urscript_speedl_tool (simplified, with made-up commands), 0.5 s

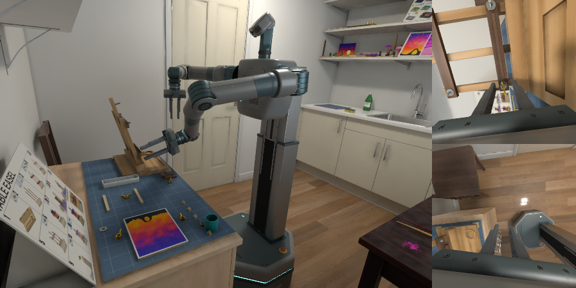R -238 307 1454, 0 100 0, 96 0 29, 30. L -324 415 1087, -82 29 -50, 25 96 15, 46. Base. Camera 1324, 2 31 95, 100 -5 0

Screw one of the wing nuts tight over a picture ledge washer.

right: speedl(in_tool([-0.001, 0.000, 0.000, 0.00, 0.00, 0.00]), a=5)
right: rq_move(196)
left: speedl(in_tool([0.001, -0.001, -0.023, -0.01, -0.01, -2.17]), a=5)
left: rq_move(163)
set_base([0.000, 0.000, 0.000])
